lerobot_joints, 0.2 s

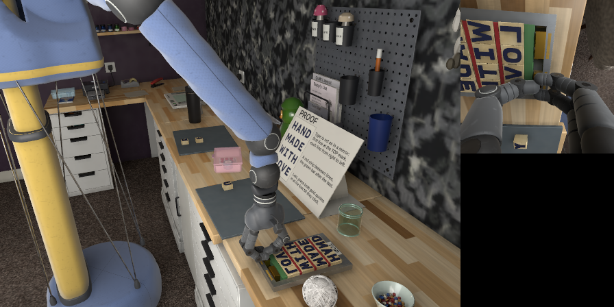R joints 59 82 -114 77 -36 6 -82, 404 -884 770, 0 0 -100, -99 16 0, 0, tips 0 -7 156, 15 4 158, -15 4 158. Torso joints 933. Base. Camera -36 -1573 1460, 41 82 -41, 89 -46 -4
{"j1.pos": 59.4, "j2.pos": 82.4, "j3.pos": -113.8, "j4.pos": 77.2, "j5.pos": -36.1, "j6.pos": 6.0, "j7.pos": -81.9, "grip.pos": 0, "thumb_x.pos": 0.0, "thumb_y.pos": -7.2, "thumb_z.pos": 156.5, "index_x.pos": 15.2, "index_y.pos": 3.8, "index_z.pos": 158.1, "middle_x.pos": -15.2, "middle_y.pos": 4.1, "middle_z.pos": 158.1, "t1.pos": 933.3, "forward.pos": 0.0, "left.pos": 0.0, "turn_left.pos": 0.0}

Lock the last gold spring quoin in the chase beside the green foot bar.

{"j1.pos": 60.3, "j2.pos": 83.5, "j3.pos": -113.1, "j4.pos": 78.4, "j5.pos": -37.5, "j6.pos": 5.4, "j7.pos": -82.3, "grip.pos": 0, "thumb_x.pos": 0.0, "thumb_y.pos": -2.7, "thumb_z.pos": 154.0, "index_x.pos": 15.2, "index_y.pos": 0.2, "index_z.pos": 156.4, "middle_x.pos": -15.2, "middle_y.pos": 0.2, "middle_z.pos": 156.6, "t1.pos": 933.2, "forward.pos": 0.0, "left.pos": 0.0, "turn_left.pos": 0.0}
